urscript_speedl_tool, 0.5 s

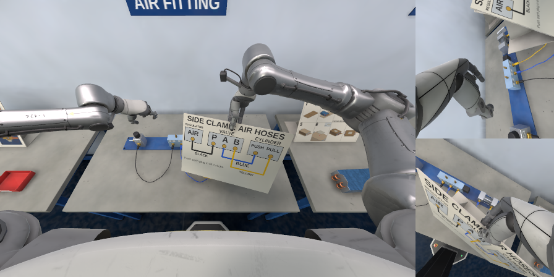R 94 406 358, -15 80 -58, 6 59 81, 0, tips 17 41 133, 24 55 135, 5 53 134, -11 50 131. L -297 480 464, -15 94 31, -90 0 -44, 42, tips 12 -11 131, 16 -91 132, 7 -47 80, -11 -44 71. Base. Head 0 53. Camera 777, 0 80 60, 100 0 0

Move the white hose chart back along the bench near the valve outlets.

speedl(in_tool([0.212, 0.001, 0.049, 0.04, -0.20, -0.29]), a=5) # right
rq_move(255) # right
set_thumb([0.000, 0.000, 0.000]) # right
set_index([-0.001, -0.001, -0.002]) # right
set_middle([-0.001, -0.001, 0.000]) # right
set_ring([0.000, 0.000, 0.000]) # right
speedl(in_tool([-0.001, 0.003, 0.001, 0.00, 0.00, 0.00]), a=5) # left
rq_move(152) # left
set_thumb([0.000, 0.000, 0.000]) # left
set_index([0.000, 0.000, 0.000]) # left
set_middle([0.000, 0.000, 0.000]) # left
set_ring([0.000, 0.000, 0.000]) # left
set_base([0.000, 0.000, 0.000])
set_head([0.00, 0.00])
